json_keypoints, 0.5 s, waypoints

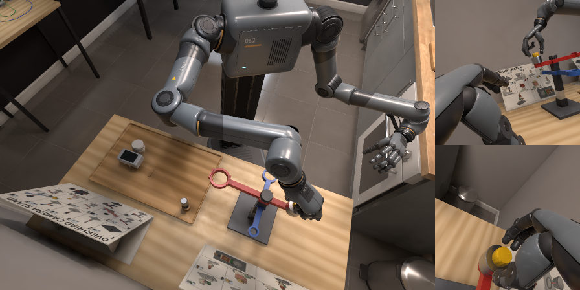R 647 -23 318, -2 -2 -100, 72 69 -3, 44, tips 16 16 123, 26 77 124, 6 76 124, -13 40 64. L 494 353 208, 15 -73 -67, -68 41 -60, 96, tips 17 13 122, 29 -106 123, 6 -107 125, -18 -107 121. Base. Camera 795 -292 976, -50 9 -86, 16 99 1
{"right": {"points": [649.4, -20.3, 437.8, 623.9, -44.6, 318.7, 670.0, -0.6, 316.9], "thumb": [16.1, 16.3, 123.4], "index": [26.3, 76.7, 124.5], "middle": [5.6, 76.3, 124.1], "ring": [-13.2, 40.3, 63.8]}, "left": {"points": [475.9, 440.5, 288.3, 454.2, 376.8, 173.3, 533.1, 328.8, 243.4], "thumb": [16.9, 12.7, 121.9], "index": [29.1, -106.0, 123.5], "middle": [5.6, -106.9, 124.6], "ring": [-18.0, -107.0, 121.0]}, "base": [0.0, 0.0, 0.000]}

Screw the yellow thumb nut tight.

{"right": {"points": [653.3, -18.0, 437.1, 655.3, -51.4, 317.6, 643.9, 11.2, 316.8], "thumb": [16.3, 16.6, 123.4], "index": [26.5, 77.7, 124.7], "middle": [5.6, 76.6, 124.9], "ring": [-13.2, 40.3, 66.8]}, "left": {"points": [476.1, 441.0, 288.0, 454.3, 377.2, 173.0, 533.3, 329.2, 243.1]}}
